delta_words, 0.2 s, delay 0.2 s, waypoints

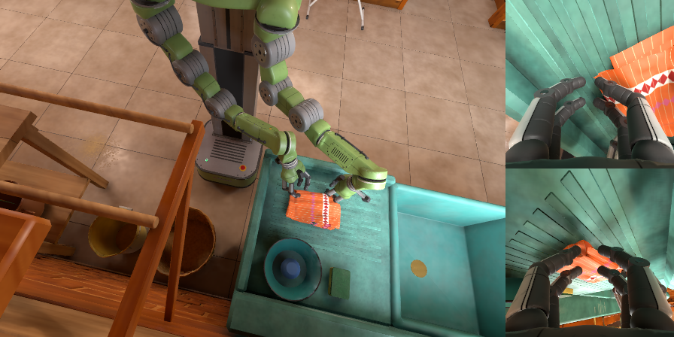R 237 904 313, 38 86 -35, 73 -5 68, 24, tips 19 -20 147, 18 20 147, -18 20 147, -18 -20 147. L 387 919 313, -10 98 15, -65 5 -76, 12, tips 19 14 147, 18 -14 146, -18 -14 147, -18 14 146. Camera 938, 5 91 40, 100 -6 0

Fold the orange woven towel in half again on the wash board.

R right 5 down 7 tipaway 0t500500500i500500500m500500500r500500500 L down 2 tipaway 0 open 2t500501500i500500501m500500500r500500501
